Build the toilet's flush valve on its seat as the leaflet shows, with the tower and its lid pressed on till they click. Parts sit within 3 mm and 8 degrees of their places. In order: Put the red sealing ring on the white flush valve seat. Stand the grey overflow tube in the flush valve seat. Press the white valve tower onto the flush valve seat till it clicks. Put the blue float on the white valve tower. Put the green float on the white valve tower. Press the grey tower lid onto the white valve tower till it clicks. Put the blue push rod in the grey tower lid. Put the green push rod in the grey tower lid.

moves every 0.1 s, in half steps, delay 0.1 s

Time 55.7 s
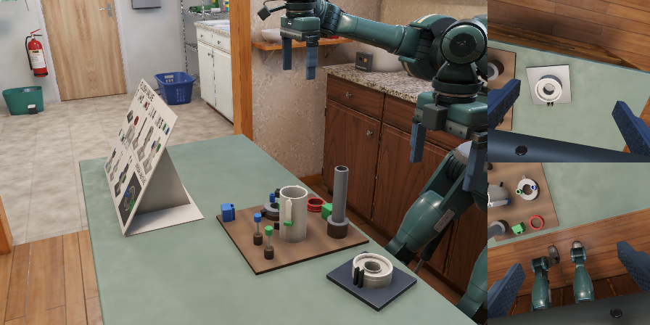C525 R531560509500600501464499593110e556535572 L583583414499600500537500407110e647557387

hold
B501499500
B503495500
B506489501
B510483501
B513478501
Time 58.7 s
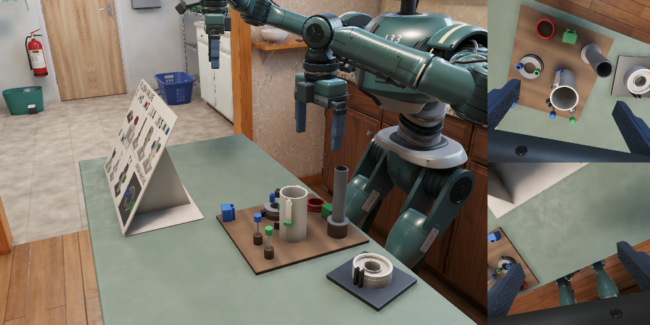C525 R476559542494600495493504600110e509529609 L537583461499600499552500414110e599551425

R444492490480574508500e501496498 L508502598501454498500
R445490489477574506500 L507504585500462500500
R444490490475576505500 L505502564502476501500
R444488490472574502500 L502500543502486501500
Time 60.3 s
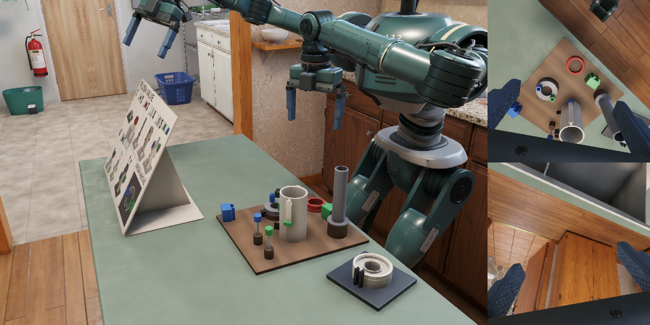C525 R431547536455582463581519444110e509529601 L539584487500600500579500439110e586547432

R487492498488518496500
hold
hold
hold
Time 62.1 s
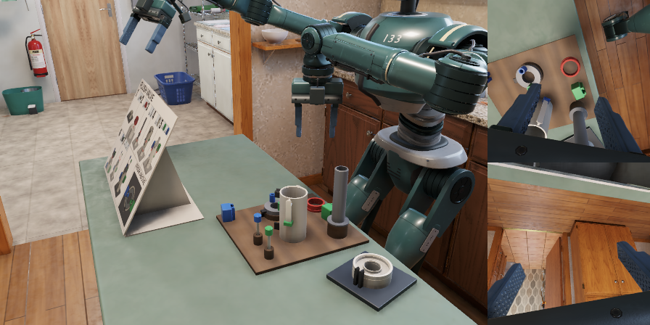C525 R428545535452579461571510431110e509529600 L540592484500600500600500493062e589549430

L505560489502464501500e520518489
L507574490
L506582492500498500500
L502584494
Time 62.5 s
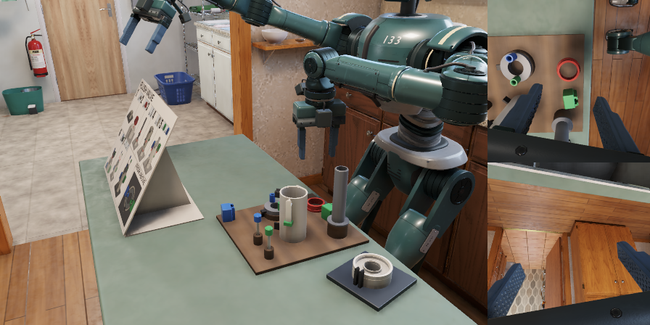C525 R428545535452579462571510431110e509530600 L541605482499600501599501515062e592554428

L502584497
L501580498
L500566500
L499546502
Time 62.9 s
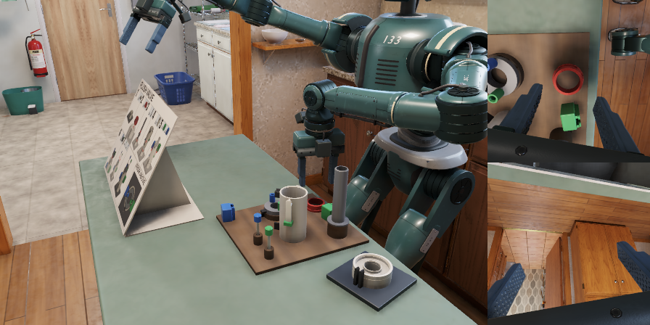C525 R428545535452579462571510431110e509529600 L541622481500600500599500515062e593562428

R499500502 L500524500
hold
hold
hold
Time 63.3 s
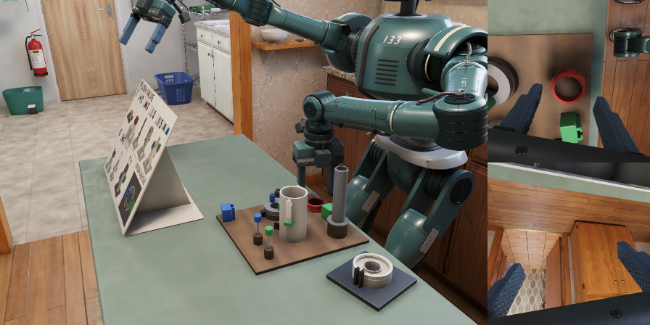C525 R428545535452579462571510431110e509529600 L541627481499600500599501515062e593565428

hold
L493516495
L488532492
L488538492
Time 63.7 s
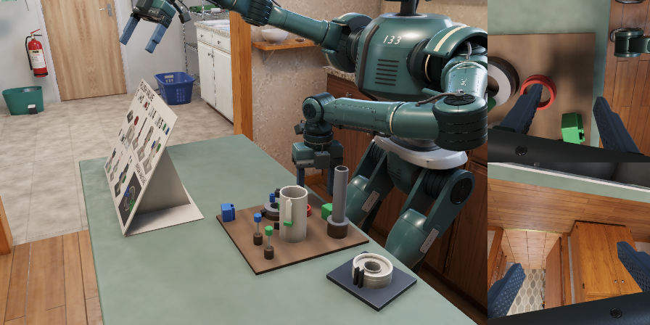C525 R428545535452579462571510431110e509529600 L540629481499600500599500515062e593565428

L491534496
L496522499
L498514499500500500460
L498514499501500498460
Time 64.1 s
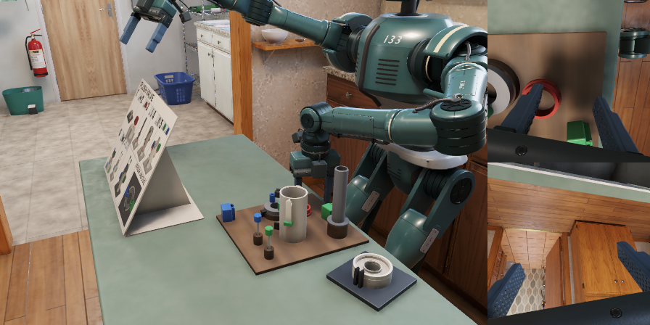C525 R428545535451578461571510431110e509529600 L539633480498600500599502515061e593567429

L500512500499500497460
L507512500501500496460
L512512501501500496460
L512512501501500496466
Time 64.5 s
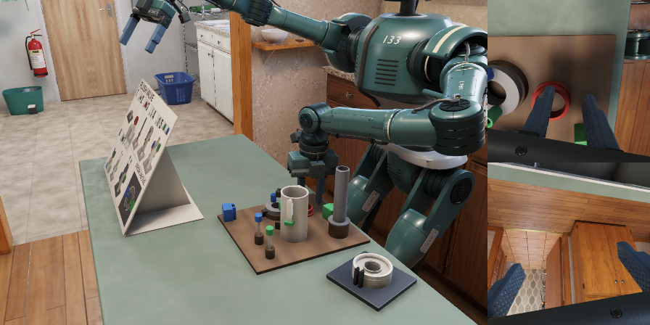C525 R428545536452579461571510430110e509530600 L537633480496600500599503515029e592567429

hold
hold
hold
hold
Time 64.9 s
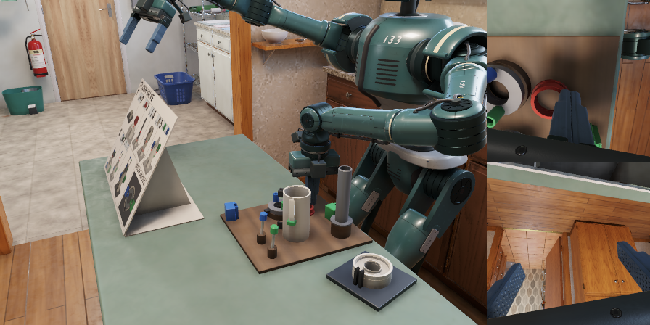C525 R428545536452579461571510431110e509529600 L538633480497600500599503515000e593567429

L506512499
L506496499
L506478499
L500464500
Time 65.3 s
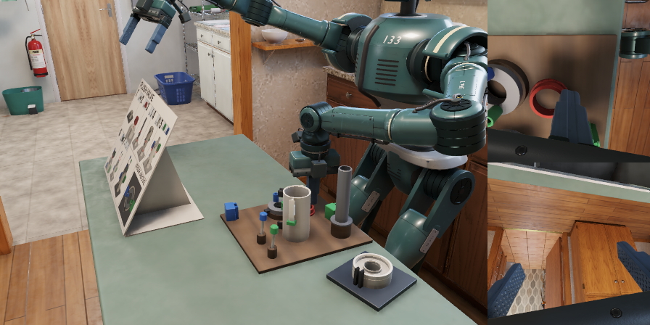C525 R428545535452579462571510431110e509530600 L539632480498600500599501515000e593567429

L500460500
L500474500
hold
hold
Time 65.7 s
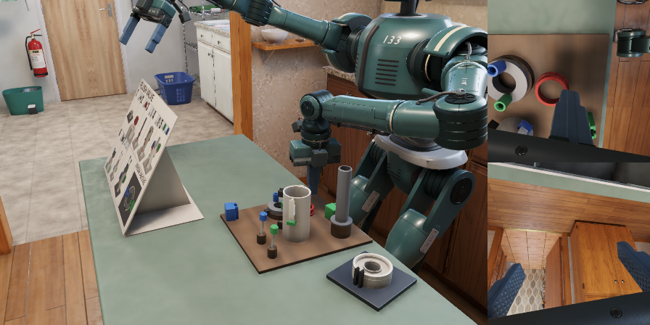C525 R428545535452579461571510431110e509529600 L539626480498600500599501515000e593565428

hold
R511506505506492499500 L498502499498494499540e497492501
R526512511514484500500 L498502499498486499540
R544518521524474500500 L497500498500472500540
R554524527529466500500 L495502497501458498540
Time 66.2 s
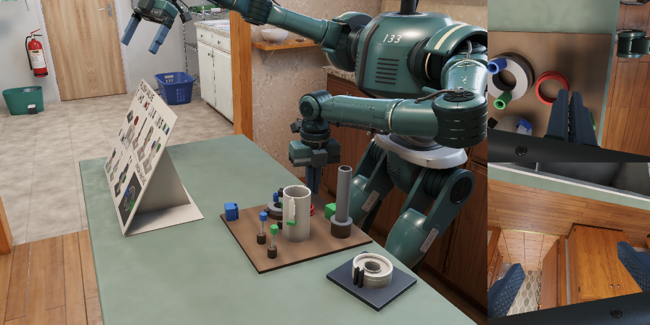C525 R430546536454580463575513435110e509529602 L538626479499600500598501520008e592563428

R562524530531462497500 L492502494501440498540
R566526531534458497500 L493502495500428500536
R569524533532456495500 L493502495500420500500
R571522534531456494500 L493502495500418500500
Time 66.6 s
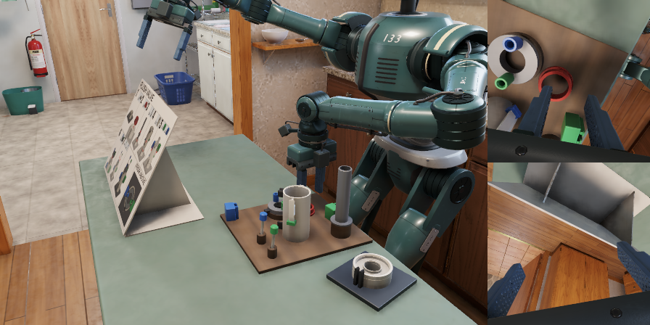C525 R443551542464588471589524461110e509529611 L537626479499600500582500557044e592565428

R571518534529454493500 L493502495500418500500
R571518534530454492500 L493502495500418500500
R571516534527452489500 L493502495501416498500e496500502
R571514534525452488500 L492502494501418498500
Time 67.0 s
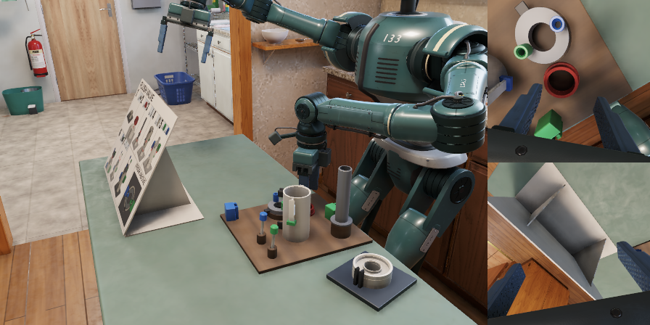C525 R457555549476595480597524497110e510529618 L536627478499600500537500593062e592566429

R571512534523452487500 L492500494500422500500
R573510535522452486500 L493502495500426500500
R571508534519454486500 L493502495500440500500
R565506533517456485500e510492521 L493502495498454499500
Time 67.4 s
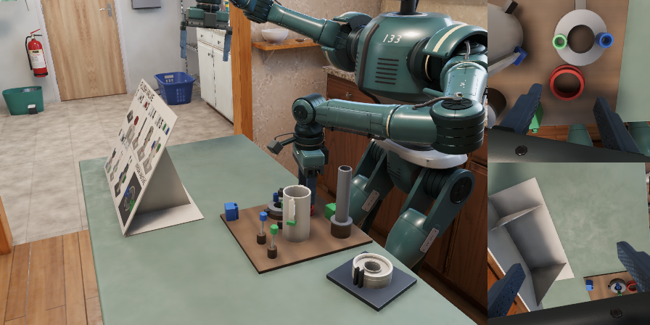C525 R472558556489599491593513534110e511530623 L534627477499600501481499598062e592567429

R552504526513464487500e513480516 L497500498498470499500
R538500519510474490500e513478513 L498500499500484500500
R520500509505486493500e507488505
hold
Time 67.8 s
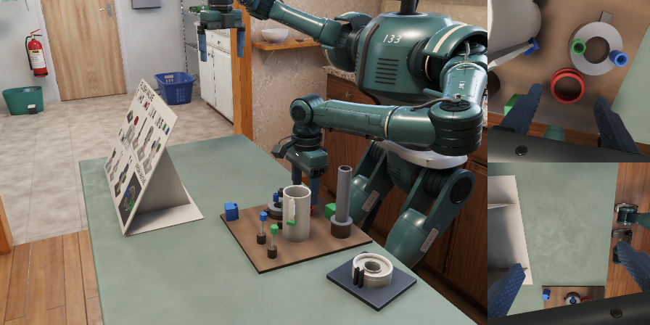C525 R484559562499600499582502558110e514527627 L533627476499600500458500591062e592568429

L501502498500500500500
hold
L500502500
L500516500
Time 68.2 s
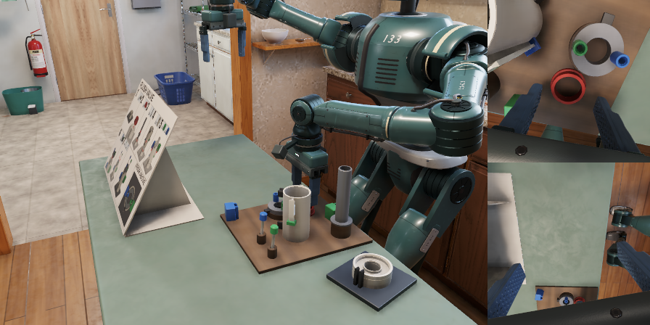C525 R484559562500600500580500559110e514526627 L534627476499600500457499590062e592568429

L500530500
L502538501
L500534500
L500520500
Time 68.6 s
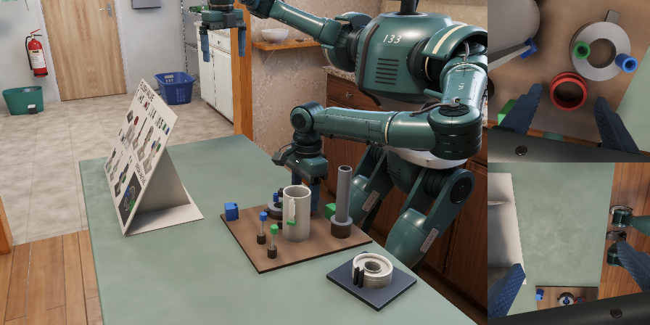C525 R484559562500600500580500559110e514526627 L534632476499600500457500591062e592570430

L500506500
L500500500
L500500500500500500460
L500500500500500500460
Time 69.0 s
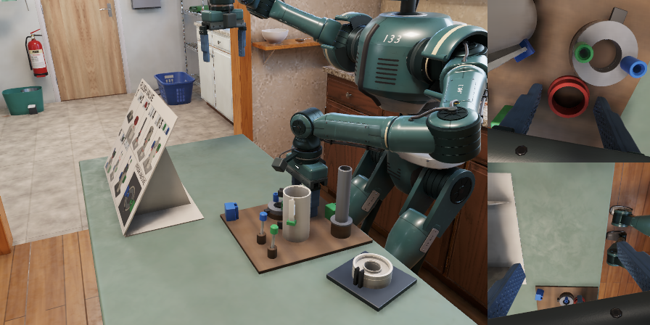C525 R484559562500600500580500559110e514526627 L534635476499600500457500591062e592571430

L500500500500500500460
L500500500500500500460
L500500500500500500490
L500500500500500500490
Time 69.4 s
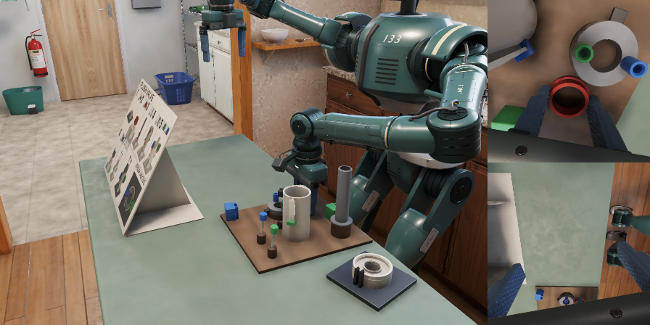C525 R484559562500600500580500559110e514526627 L534635476499600500457500590044e592571430

L500498500500500500490
L500482500
L500464500
L498458499
L500462500
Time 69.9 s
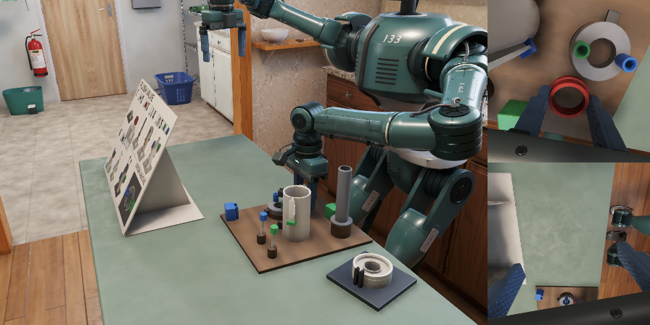C525 R484559562500600500580500559110e514526627 L534630476499600500458499591044e592570429

L500476500
hold
hold
hold
L500480500
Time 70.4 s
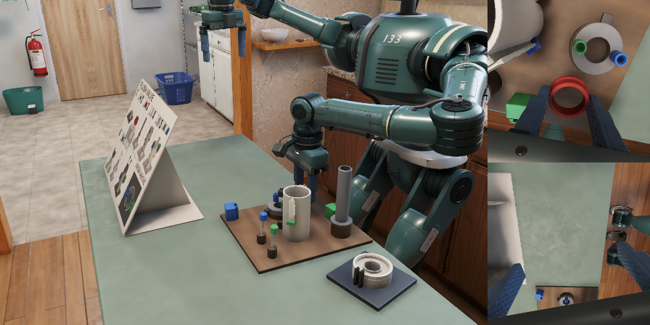C525 R484559562500600500580500559110e514526627 L534626476499600500457499590044e592568429

L499456497
L498426492e502460494
L498408482
L495410465498502499500
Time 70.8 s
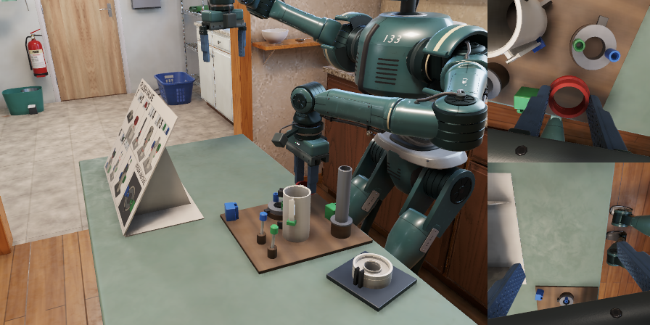C525 R484559562500600500581500559110e514526627 L534618475499600500457499590044e592564428

L491428446498506499500
L490458423500510500500
L489484403500516500500
L499502385500520500500
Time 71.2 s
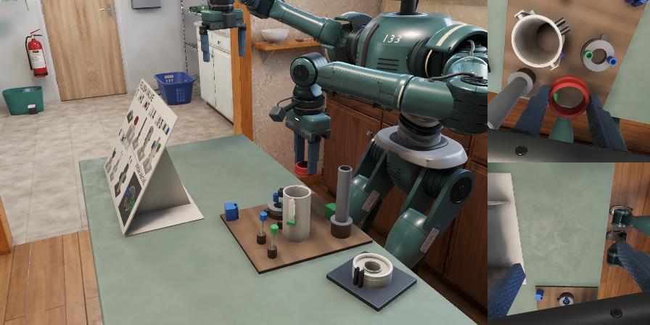C525 R484559562500600500580500559110e514526627 L532603465499600500461500592044e596557426

L511508379500524500500
L531510378499526502500
L547510382499526502500
L565510392499524502500
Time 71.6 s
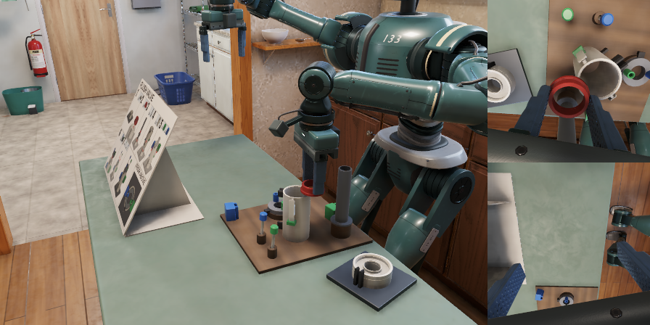C525 R484559562500600500581500559110e514526627 L534603440499600501477499597044e607557423

L576510404500522500500
L578518418500520500500
L571532435500516500500
L552554456498510499500
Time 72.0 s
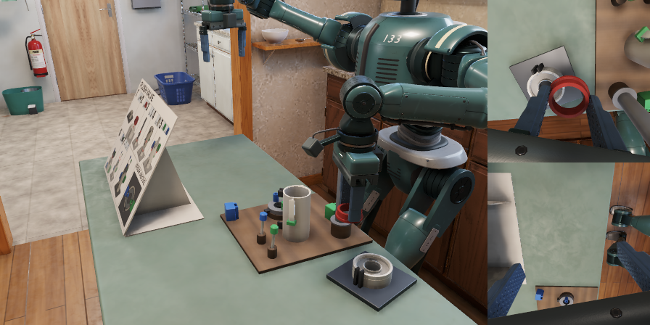C525 R484559562500600500580500559110e514526627 L549606420499600501492499600044e624558420

L535570473
L516566487
L506550495
L500526500
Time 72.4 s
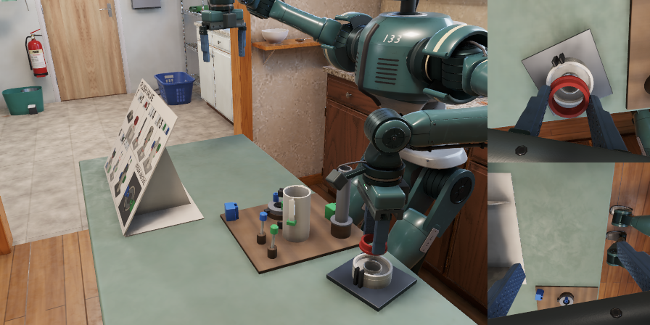C525 R484559562500600500581500559110e514526627 L558619413499600500497500600044e632560421

hold
hold
L500500500
L500502500
L502510501
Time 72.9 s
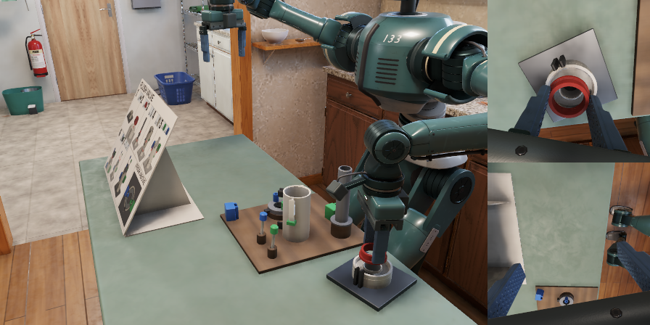C525 R484559562500600500581500559110e514526627 L558622413499600500497500600044e632561421

L504518505502500501500e503496499
L504524505
L502522504
L502524504
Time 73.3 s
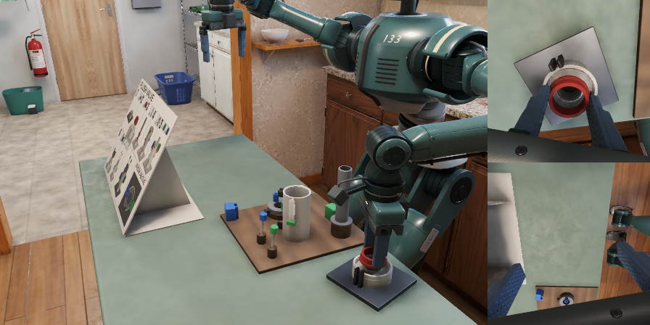C525 R484559562500600500580500559110e514526627 L558625414499600501497499600044e632560421

L501524503
hold
L500504500
hold
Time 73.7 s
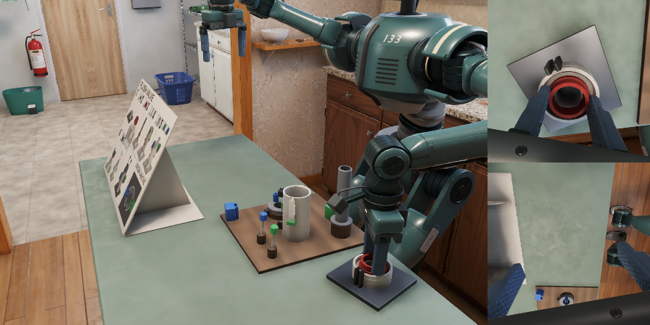C525 R484559562500600500580500559110e514526627 L558629414499600500497499600044e632561421

hold
L500504500501500498514
hold
hold
hold
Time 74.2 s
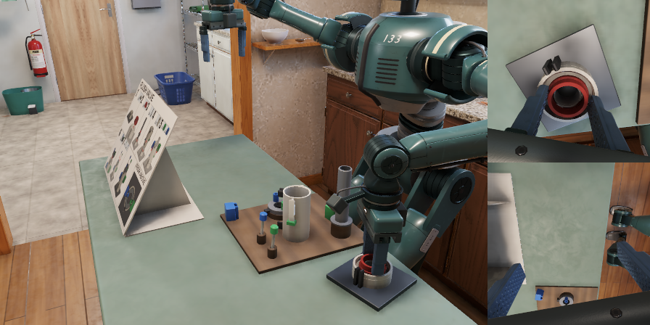C525 R484559562500600500580500559110e514526627 L558629415499600501497499600053e632561421

hold
hold
L501494496
L502478494
L498450499
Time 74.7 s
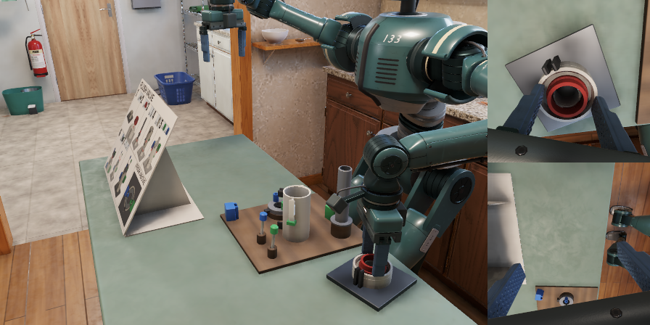C525 R484559562500600500581500559110e514526627 L559629414500600501497499600058e632561421

L499422504
L496406517500500500488
L494398530
L488404553500506500500
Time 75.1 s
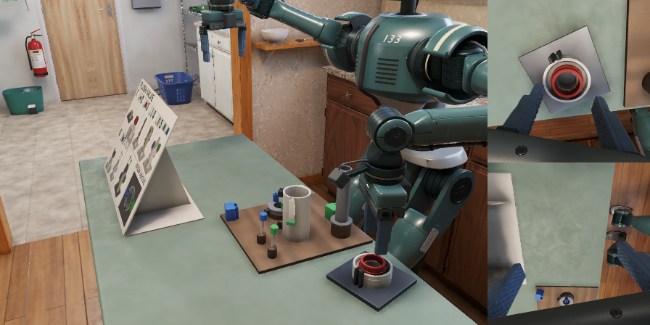C525 R484559562500600500581500559110e514526627 L558615415499600501497499600054e633559421

L485414575500516500500
L483434592498522499500
L479452602498522499500e458486501
L479470602500520500500e451486500
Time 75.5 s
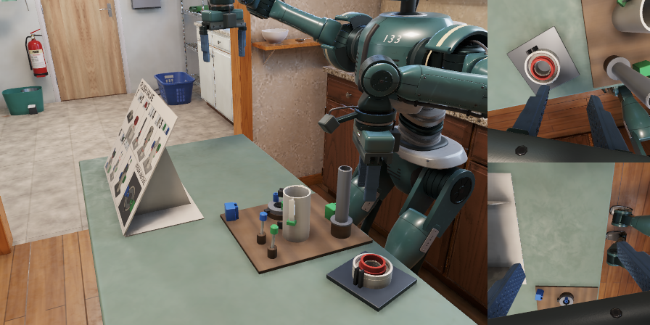C525 R484559562500600500581500559110e514526627 L555597430499600500506500600046e629556420

L483480592501518498500e453488502
L487492571501514498500
L490502546500510500500
L495508525
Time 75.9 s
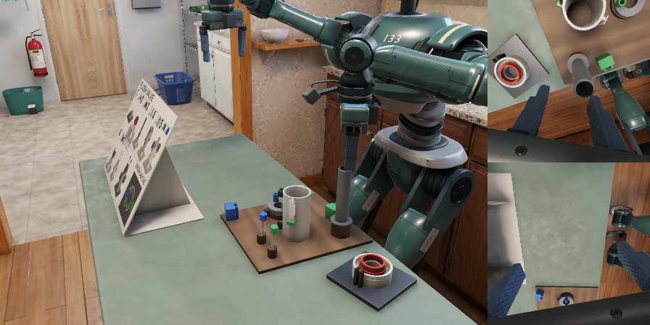C525 R484559562500600500581500559110e514526627 L551592449499600500519500598046e619553421

L498506511502502501500
hold
hold
hold
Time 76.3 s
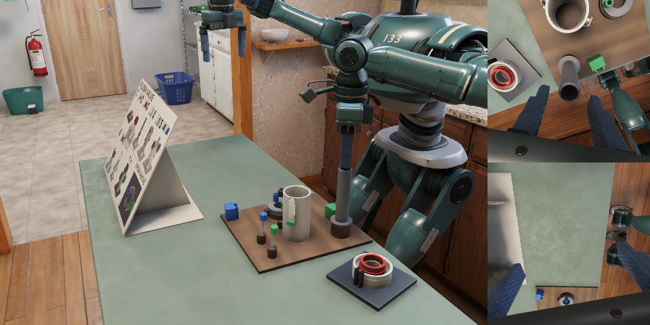C525 R484559562500600500580500559110e514526627 L551593452499600500521500598046e617554421

L501520498
L502540501
L503552502
L502554501
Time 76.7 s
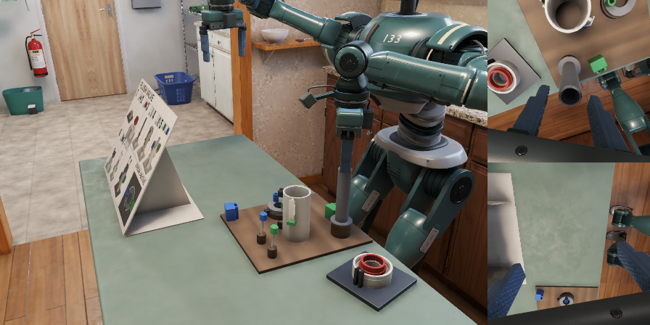C525 R484559562500600500580500559110e514526627 L551597452499600500521500598046e618555421

L502550501
L500542500
L500524500
L500510500
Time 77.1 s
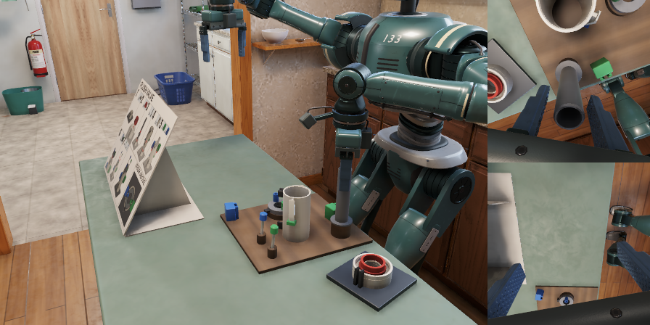C525 R484559562500600500580500559110e514526627 L551607452499600500521500598046e619558421

hold
L500500500500500500460
L500500500500500500460
L500500500500500500460
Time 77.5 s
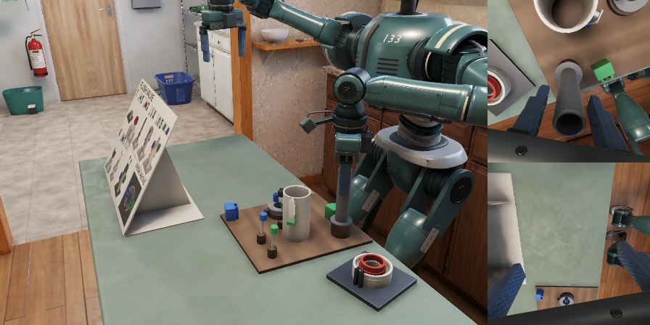C525 R484559562500600500581500559110e514526627 L551608452499600500521500598043e619559421

L500500500500500500466
hold
hold
L500496500
L500486500
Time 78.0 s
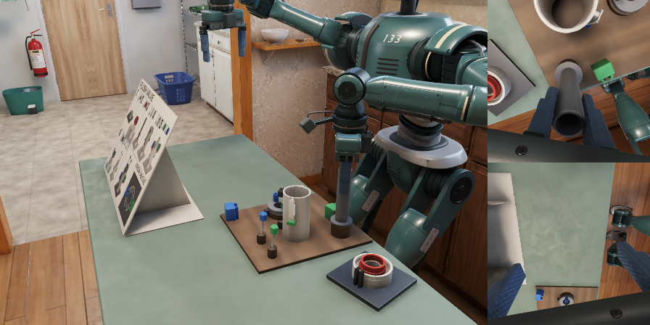C525 R484559562500600500581500559110e514526627 L551608452499600500521500598028e619559421

L500472500
L500460500
L500452500
L498456499
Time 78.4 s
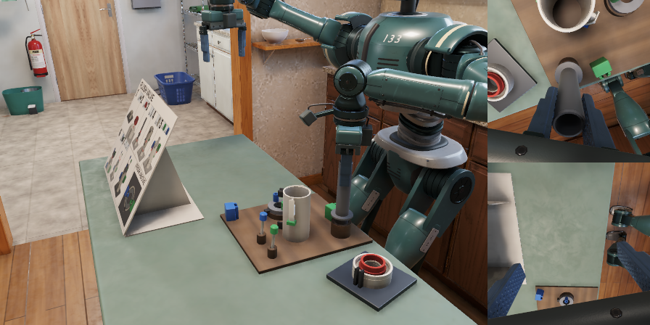C525 R484559562500600500581500559110e514526627 L551603452499600500521500598028e619557421

L500468500
L500482500
hold
hold
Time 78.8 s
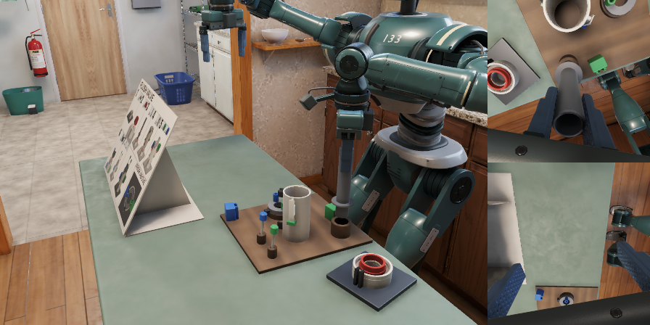C525 R484559562500600500580500559110e514526627 L551596452499600500521500598028e618555421

hold
L502498482
L507496461500502500500
L513492431
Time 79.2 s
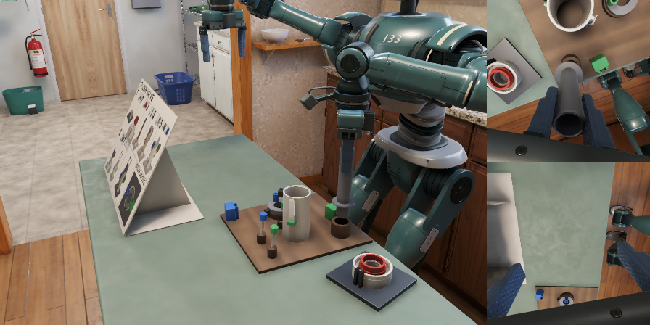C525 R484559562500600500581500559110e514526627 L551596450499600500521500598028e619555421

L518488410500502500500
L520488393500504500500
L522490387
L521500395498504499500
